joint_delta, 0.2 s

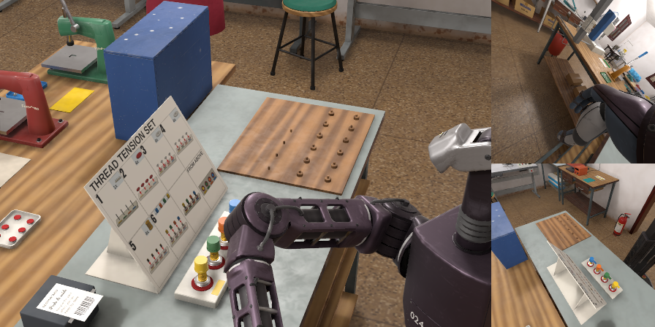R joints 114 13 -118 88 77 -72 100, 580 -14 137, 0 0 -100, 93 -37 0, 42, tips 13 12 105, 18 67 105, 3 67 106, -11 67 102, -24 69 91. Torso joints 606. Base. Camera 860 538 1127, -45 -69 -57, -83 56 -2

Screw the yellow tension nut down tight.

R531530467555504529513502t500499500i500501500m500500500r500500500l500501500 B500500500
